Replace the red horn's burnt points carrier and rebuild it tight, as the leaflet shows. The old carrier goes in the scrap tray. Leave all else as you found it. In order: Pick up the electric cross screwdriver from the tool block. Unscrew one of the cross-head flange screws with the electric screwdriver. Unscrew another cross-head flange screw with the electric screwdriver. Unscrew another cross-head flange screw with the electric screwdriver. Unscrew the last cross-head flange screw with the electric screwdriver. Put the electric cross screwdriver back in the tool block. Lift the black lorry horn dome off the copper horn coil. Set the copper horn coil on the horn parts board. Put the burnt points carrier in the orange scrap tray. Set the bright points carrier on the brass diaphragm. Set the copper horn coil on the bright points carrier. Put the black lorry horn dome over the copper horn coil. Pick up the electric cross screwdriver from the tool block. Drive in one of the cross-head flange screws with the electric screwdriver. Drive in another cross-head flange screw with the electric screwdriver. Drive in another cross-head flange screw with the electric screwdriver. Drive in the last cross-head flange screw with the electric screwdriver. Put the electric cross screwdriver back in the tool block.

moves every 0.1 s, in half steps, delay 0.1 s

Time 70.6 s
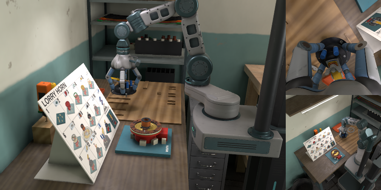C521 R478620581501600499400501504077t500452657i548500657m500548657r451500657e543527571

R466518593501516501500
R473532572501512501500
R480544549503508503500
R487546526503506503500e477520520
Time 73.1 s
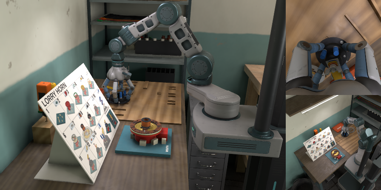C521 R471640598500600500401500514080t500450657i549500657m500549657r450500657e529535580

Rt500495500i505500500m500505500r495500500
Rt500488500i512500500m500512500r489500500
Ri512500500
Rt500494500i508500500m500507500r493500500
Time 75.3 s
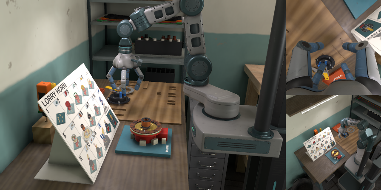C521 R484616562500600500400500504081t500449658i550500657m500549657r450500657e551524565

R533500409499492499500t500508498i488500498m500488498r512500498
R533498406499492499500t500504500i496500500m500495500r504500500
R533500406499492499500t500505500i492500499m500492499r508500499
R533500406499492499500t500514497i480500494m500480494r520500494
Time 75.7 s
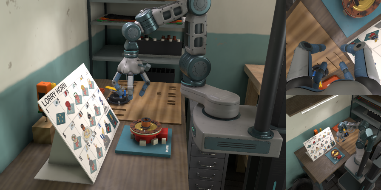C521 R490616545500600500400500499067t500456657i543500657m500542657r457500657e554523563

R533500406499492499500t500502500i497500500m500496500r503500500
R534500407500492500500t500511498i484500496m500484496r516500496
R533500409500492500500t500498502i507500503m500507503r493500503
R532500408499492499500t500505499i493500499m500493499r507500499
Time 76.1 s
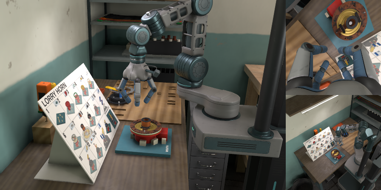C521 R498616523499600501400499492044t500466656i529500654m500529654r471500654e554523559

R532500408499492499500t500499502i506500503m500507503r494500503
R532500410499492499500t500506499i491500498m500491498r509500498
R528498426499494499500t500500501i504500502m500504502r496500502
R521500446499496499500t500507498i489500497m500489497r511500497
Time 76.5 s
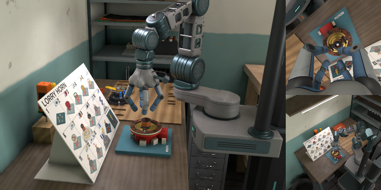C521 R504616505500600501401500487041t500468656i529500655m500528655r472500655e549523553

R510500471t500498501i506500502m500506502r494500502
R502500491499498501500i505500502r495500502
hold
hold
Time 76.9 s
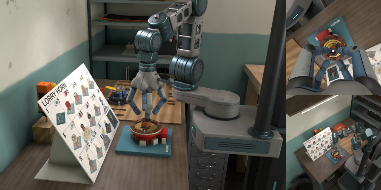C521 R506616501500600500401500486045t500467657i532500657m500531657r468500657e548523552

R500500500
R500510500
R500528500
R500540500
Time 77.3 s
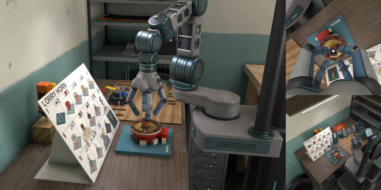C521 R506618501500600500401500486048t500467657i534500658m500534657r466500658e548523552

R499538499
R500526500
R501512501
hold
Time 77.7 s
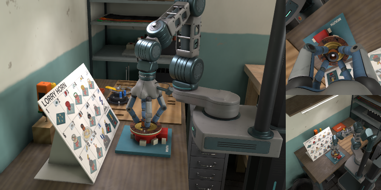C521 R506625501500600500401500486048t500467657i534500658m500534657r466500658e546523549

hold
Rt500504500i495500500m500496500r505500500
hold
Rt500504500i495500500m500496500r505500500
Rt500504500i495500500m500496500r505500500
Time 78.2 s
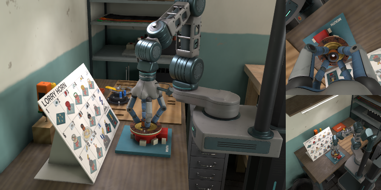C521 R506625501500600500401500486043t500469657i531500658m500531657r469500658e546523549

Rt500504500i495500500m500496500r505500500
Rt500504500i495500500m500496500r505500500
Rt500504500i495500500m500496500r505500500
Rt500504500i498500500m500496500r501500500
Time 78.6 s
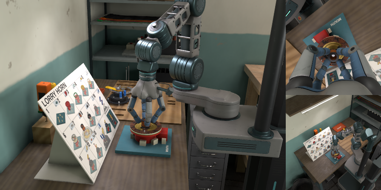C521 R506625501500600500401500486033t500474657i525500658m500526657r474500658e546523549

Rt500499500i500500499m500496500
Rt500502499i495500498m500497499r505500498
Rt500505498i490500496m500493497r510500496
Rt500508497i487500495m500490495r513500494
hold
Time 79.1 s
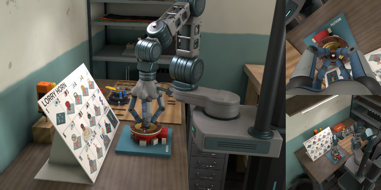C521 R506625501500600500401500486030t500475657i524500658m500525658r475500658e546523549

Rr512500495
hold
hold
R500480500
R500462500
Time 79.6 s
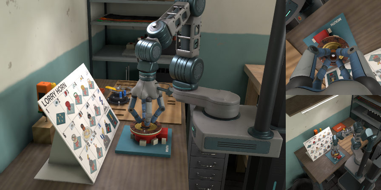C521 R506625501500600500401500486029t500476657i524500657m500524657r476500657e546523549

R499454504
R499460513
R499480531
R502502552
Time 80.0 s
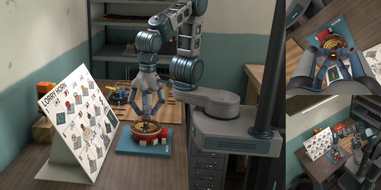C521 R506616503499600500401499486029t500476657i524500657m500524657r476500657e550523554

R503516578
R503520593
R503524602
R505524603e535500536
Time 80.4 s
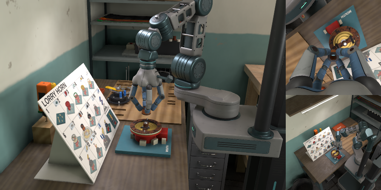C521 R506619520500600500401499486029t500476657i524500657m500524657r476500657e558523562

R503526605
R505524606
R502524600
R501526598
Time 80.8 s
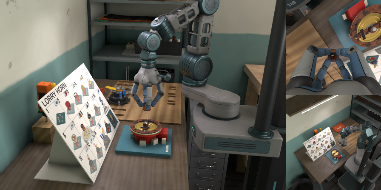C521 R507624539500600500401500486029t500476657i524500657m500524657r476500657e563523567

R504528586
R504532568e494504513
R499542540e478506510
R502552518e466508499
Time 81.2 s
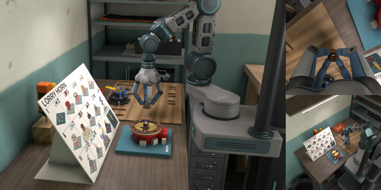C521 R507630557500600500401500486029t500476657i524500657m500524657r476500657e565523569

R497546503e467508495
R499534499e477508496
R503516500500500500500
hold
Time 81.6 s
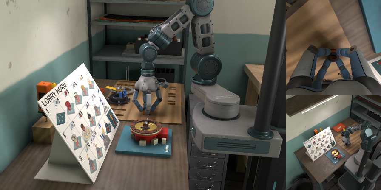C521 R507640559500600500401500486029t500476657i524500657m500524657r476500657e558525569

hold
R500500500
Ri489499495r511499495
Rt500503499i494499498m500495498r506499498
Rt500499500i500500501m500500501r500500501
Rt500498500i502500500m500502500r498500500
Rt500496500i504500500m500504500r496500500
Rt500493500i508500499m500507499r492500499
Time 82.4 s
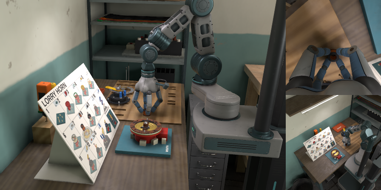C521 R507641559500600500401500486034t500473657i526500658m500526657r474500658e558525569

Rm500507500
Rm500504500r495500500
Ri502500500
Rm500501500
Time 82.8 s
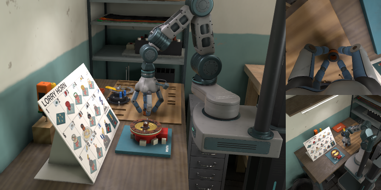C521 R507641559500600500401500486046t500467657i533500657m500532657r467500658e558525569

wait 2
R500478500
R500454500
R501438496
R499438489500498500500i499500500r502500500
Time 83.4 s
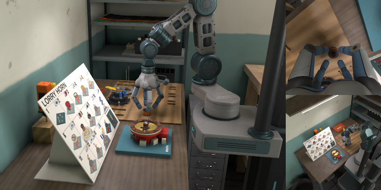C521 R508633559500600500401500486046t500467657i533500657m500533657r467500658e564524570

R498454466500490500500t500505498i492500497m500492497r509500497
R497474444500484500500t500504500i496500500m500496500r504500500
R497486417501478499500t500509497i487500495m500487495r514500495
R496488400501474499500t500502501i499500501m500499501r501500501
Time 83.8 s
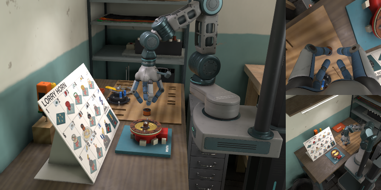C521 R507626548499600500403500476036t500472656i527500656m500527656r474500656e566523569

R498488391499472499500t500504499i493500498m500493498r508500497
R497490390499470499500t500511495i483500492m500483492r518500491
R497490390499470499500t500501500i500500501m500500501r501500500
R497490390500470500500t500507497i490500496m500490496r510500496
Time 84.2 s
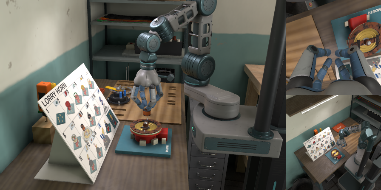C521 R506623525500600500410500456015t500481653i515500652m500515651r487500651e557523563

R498490394499472501500t500496504i508500506m500508506r490500506
R499490402499474499500t500501500i498500500m500498500r501500501
R497492422499480499500t500509496i485500492m500485493r514500493
R498496445499486501500t500501500i498500500m500499500r501500500
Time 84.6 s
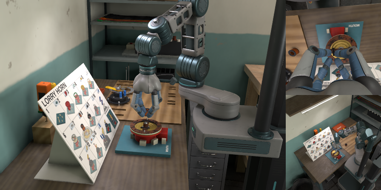C521 R506621505500600501420501440014t500481654i515500653m500515653r486500653e548524553

R500498473499492501500t500509496i486500493m500487493r513500493
R500498492t500495503i504500503m500503503r496500503
Rt500505498i491500495m500489495r509500495
R500500500t500492505i512500506m500510505r488500506
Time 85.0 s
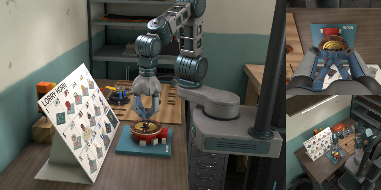C521 R505621501500600500422500437009t500484654i511500652m500512653r489500653e547524551

Ri511500505
R500508500
R500524500t500498501
R500532500
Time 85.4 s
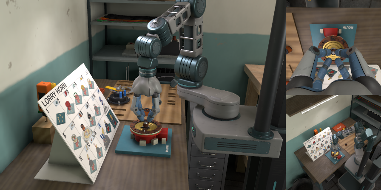C521 R506622501500600500422500437024t500478658i521500657m500521657r479500657e547524551

R500532500
R501522501
hold
R500502500
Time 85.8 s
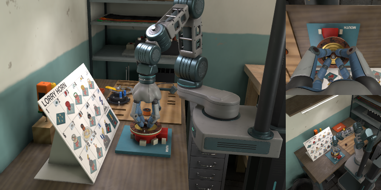C521 R506628501500600500422500437024t500478658i522500657m500521657r478500658e545525549

hold
Rt500505500i495500500m500496500r505500500
hold
Rt500505500m500496500r505500500
Rt500506500i495500500m500496500r506500500
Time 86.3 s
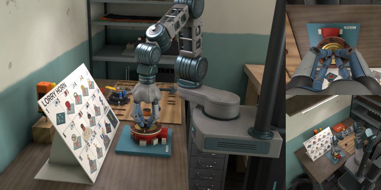C521 R506628501500600500422500437018t500482658i518500658m500519657r482500658e545525549

Rt500501500i500500499m500496501r501500500
Rt500503498i496500498m500497499r505500498
Rt500506496i492500496m500493496r509500495
Rt500508496i490500495m500491494r511500494
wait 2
R500496500
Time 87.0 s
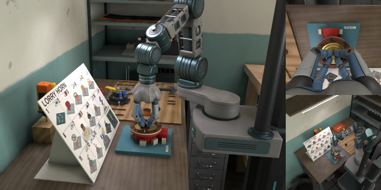C521 R506628501500600500422500437016t500482658i518500657m500518657r482500658e545525549

R500490500
R500488500
R500488500
hold
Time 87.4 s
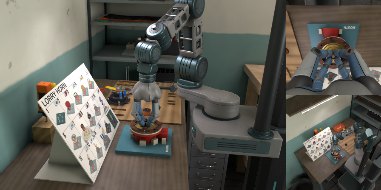C521 R506626501500600500422500437016t500482658i518500657m500518657r482500658e545525549

R500496500
hold
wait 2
R500482500
R500466500
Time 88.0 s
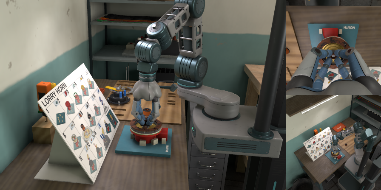C521 R506625501500600500422500437016t500482658i518500657m500518657r482500658e546524550

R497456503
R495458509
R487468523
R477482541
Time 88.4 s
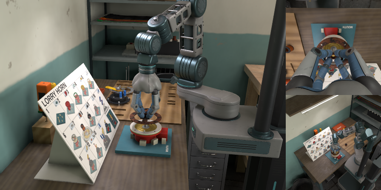C521 R505618502500600500422500437016t500482658i518500657m500518657r482500658e548524553

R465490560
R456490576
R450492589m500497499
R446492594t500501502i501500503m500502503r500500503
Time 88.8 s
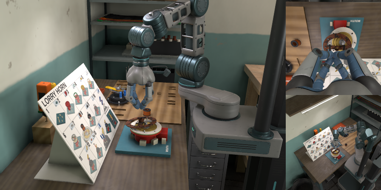C521 R498615514500600500422500437005t500488656i512500654m500512654r489500655e550524557

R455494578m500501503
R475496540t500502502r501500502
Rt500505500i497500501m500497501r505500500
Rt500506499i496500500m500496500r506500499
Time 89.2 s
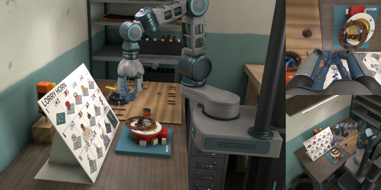C521 R490613529500600499422500437006t500488658i513500657m500513657r488500658e550524560

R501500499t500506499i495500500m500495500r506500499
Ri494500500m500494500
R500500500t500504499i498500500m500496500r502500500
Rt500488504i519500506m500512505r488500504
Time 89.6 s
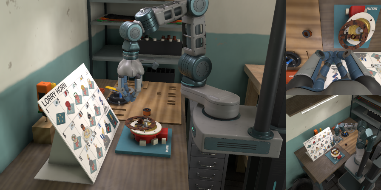C521 R490613529500600500422500437003t500489660i511500659m500512659r489500659e550524560

Rt500464507i554500506m500538507r446500506
Rt500441504i595500490m500568502r409500493
Rt500433495i594500476m500570495r403500477
Rt500452492i565500472
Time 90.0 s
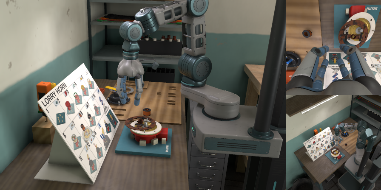C521 R490613529500600500422500437067t500457667i557500667m500543667r446500667e550524560

Ri530500481m500526492
Rt500490496r487500490
Rt500496498i505500495r494500494
R501500499t500499499m500500499
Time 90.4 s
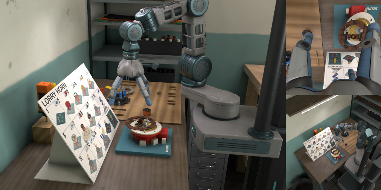C521 R490613529500600500422500437160t500409659i621500641m500592658r380500642e550524560

R502500494500506500500t500504501i501500499m500493502r499500499
R504500490500510500500t500504500i501500499m500495500r499500499
R506502487500512500500i501500499m500498500r499500499
R508502488500512500500t500501500i499500500m500497501r501500501
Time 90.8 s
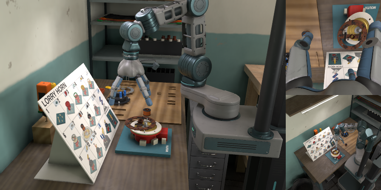C521 R490613527500600500419500441158t500411658i623500639m500588659r377500639e550524559

R508500488500512500500t500503499i501500499m500497499r499500499
R505500488500512500500t500501501i499500500m500497501r501500500
R505502488499510499500t500499500i501500499m500502499r499500499
R506502487499510499500t500504499m500498499
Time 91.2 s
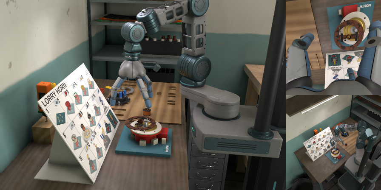C521 R492614525500600500414500449154t500413658i623500639m500586659r377500639e550524559

R508500488500512500500t500508499m500498499
R506500487500512500500t500510499m500490499
R505500488500512500500t500501501i500500501m500496501r501500501
R505502488500512500500t500501500m500499500r501500500
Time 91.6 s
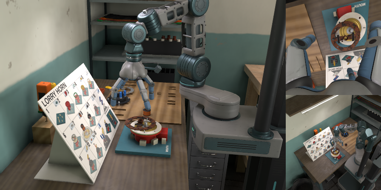C521 R493614522500600500410500456141t500421657i624500638m500581658r376500638e550524558

R508502488500512500500t500504500m500496500r501500500
R508502488500510500500t500507500m500494500r499500500
R505500488500510500500t500502500r500500501
R505500488500512500500t500504500i500500499m500496500r499500500
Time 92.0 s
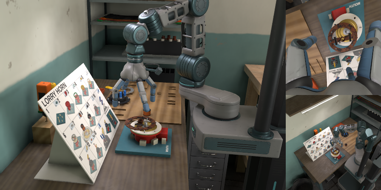C521 R494614520500600500407500463133t500425658i624500639m500576658r376500638e550524558

R505500488500512500500m500497499
R505502488500512500500t500510499m500490499
R506502487500512500500t500502500i499500500m500496500r501500501
R506500487500512500500t500501500i500500499m500499500r501500500
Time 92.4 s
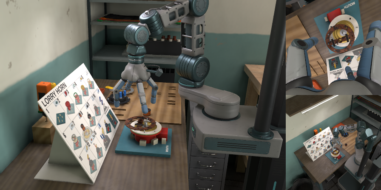C521 R495614517500600500404500472120t500431657i624500638m500570657r376500638e550524557

R506500487500510500500t500505500m500495500r500500499
R506500490499510499500t500509500i501500499m500495500r499500499
R506502490499512499500t500501500m500497500r499500500
R505500488500512500500t500504500i499500502m500491500r501500502
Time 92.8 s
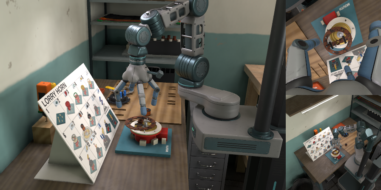C521 R497615515500600500402500480110t500437658i624500638m500566658r376500638e550524556

R506500487500512500500t500505500i500500501m500495500r500500501
R506500487500512500500t500511500m500490500
R506502490500510500500t500504500i499500501m500495500r501500500
R505502488500510500500i500500499m500499500r500500499
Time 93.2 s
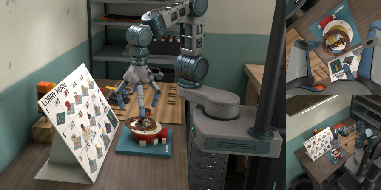C521 R498615512500600500401500488100t500441658i624500638m500560658r376500638e549524556

R506502487500512500500t500505500m500495500
R506502487500512500500t500505500i501500499m500495500r499500499
R506502490500510500500t500505500
R504502493500508500500t500505500m500495500
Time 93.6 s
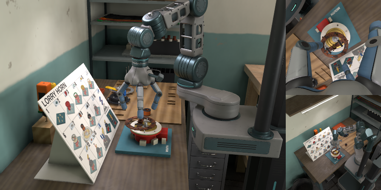C521 R499615510500600500400500497089t500447658i624500638m500555658r377500638e549524555

R502504494500508500500t500505500m500495500
R504506496500508500500t500505500m500495500
R503508497500506500500t500505500m500495500
R501508499500506500500t500506500m500495500
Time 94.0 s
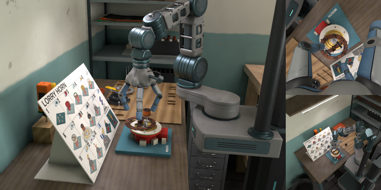C521 R500616508500600500400500503077t500453658i624500638m500549658r376500638e548524554

R500508497500506500500t500506500m500495500
R500508497500506500500t500506500m500494500
R501508499500504500500t500505500m500494500
R501508499500504500500t500506500m500494500
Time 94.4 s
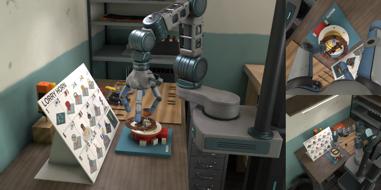C521 R500618508500600501400500507066t500459658i624500638m500544658r376500638e548524553

R501508499500504500500m500494500
R500508500500506500500t500506500m500494500
R500510500m500494500
R500510500497504500500t500506500m500494500
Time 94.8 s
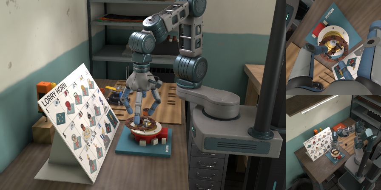C521 R500620508500600501401500511051t500466658i624500638m500536658r376500638e547524553

R500510500499504501500m500494500
R499508501500504500500t500503499i499500501m500496499r500500501
R500504500t500501500i499500500m500498500
Ri499500500m500499500
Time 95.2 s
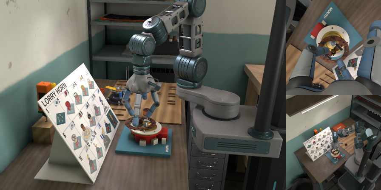C521 R500622508500600500401500514040t500471657i624500638m500530657r376500638e546524552

Ri501500500
hold
hold
R500510500
